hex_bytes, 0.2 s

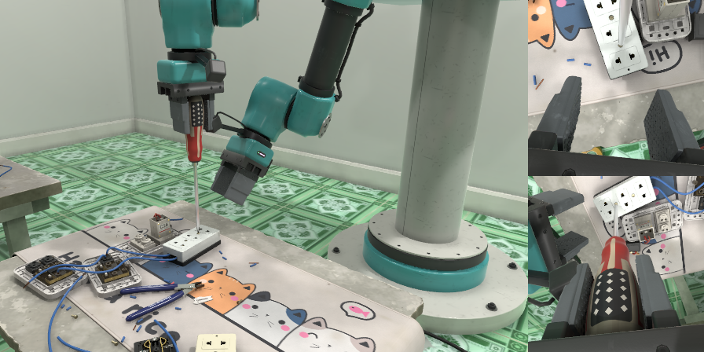R -118 144 700, 0 100 0, -75 1 -66, 34. L -63 280 736, -44 83 -34, -48 10 87, 56. Camera 660, 0 32 95, 100 -1 0

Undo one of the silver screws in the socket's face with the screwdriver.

7F97FB7FF7FB8042F4FFB800801800800800800676
